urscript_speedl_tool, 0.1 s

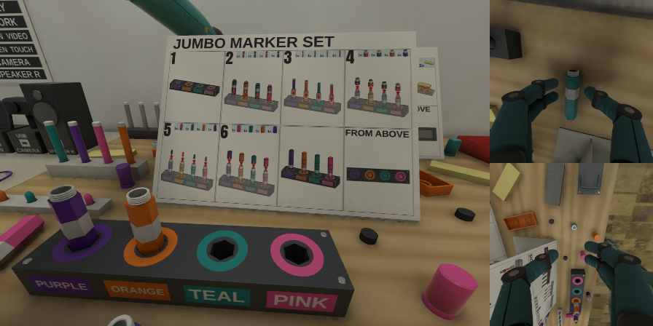R 313 -36 167, 1 100 0, 2 0 -100, 39, tips 0 -29 145, 12 28 146, -12 28 146. L -112 166 597, -12 99 0, 99 12 3, 39, tips 0 29 145, 12 -27 146, -12 -27 146. Base. Head 40 25. Camera 206, 0 42 91, 100 0 0

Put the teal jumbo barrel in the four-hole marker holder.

speedl(in_tool([0.000, 0.000, 0.000, 0.00, 0.00, 0.00]), a=5) # right
rq_move(175) # right
set_thumb([0.000, 0.000, 0.000]) # right
set_index([0.000, 0.000, 0.000]) # right
set_middle([0.000, 0.000, 0.000]) # right
speedl(in_tool([-0.003, 0.012, 0.067, 0.00, 0.00, 0.00]), a=5) # left
rq_move(176) # left
set_thumb([0.000, 0.000, 0.000]) # left
set_index([0.000, 0.000, 0.000]) # left
set_middle([0.000, 0.000, 0.000]) # left
set_base([0.000, 0.000, 0.00])
set_head([0.00, 0.00])
